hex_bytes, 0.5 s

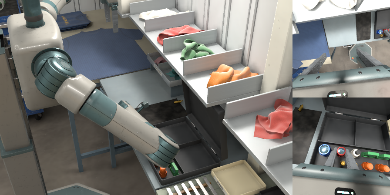R 20 1148 1279, 54 82 20, 35 0 -94, 34. L -193 775 1737, 0 100 0, 35 0 -94, 128. Base. Camera 1191, -1 58 82, 100 2 0

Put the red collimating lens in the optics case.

7F7801808800800800A55800800800800800800000800800800
